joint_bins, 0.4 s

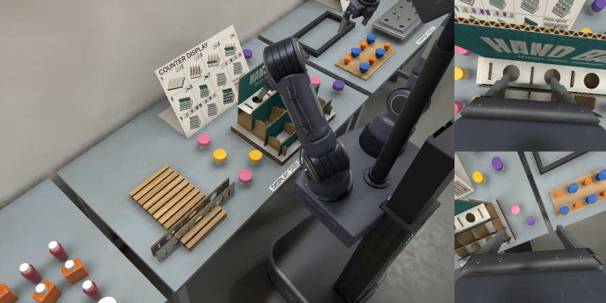R joints -2 4 -7 95 -21 69 6, 435 -337 328, 20 -3 -98, -15 -99 0, 110. L joints -16 31 20 111 -63 49 85, 467 56 193, 42 7 -91, 17 -99 0, 88. Torso joints 583. Base. Camera -310 854 1183, 50 -38 -78, -61 -79 0

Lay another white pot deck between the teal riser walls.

128 128 128 128 128 128 128 255 136 89 126 153 160 142 144 210 128 128 128 128
